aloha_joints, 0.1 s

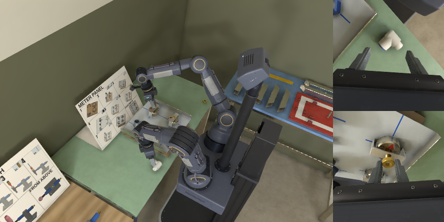R joints -11 47 18 71 -29 96 -172, 478 -97 126, -32 -17 -93, 46 -89 0, 27. L joints 27 10 29 123 -17 62 55, 304 207 85, -20 -16 -97, -64 77 0, 78. Torso joints 480. Base. Camera -79 997 1296, 28 -65 -70, -87 -48 10
[0.463, 0.177, 0.514, 2.138, -0.288, 1.081, 0.951, 0.71, -0.191, 0.818, 0.307, 1.233, -0.508, 1.681, -3.004, 0.24, 0.480, 0.000, 0.000, 0.000]

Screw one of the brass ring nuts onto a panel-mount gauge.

[0.463, 0.177, 0.514, 2.139, -0.288, 1.081, 0.951, 0.71, -0.185, 0.824, 0.305, 1.245, -0.512, 1.661, -3.002, 0.00, 0.480, 0.000, 0.000, 0.000]
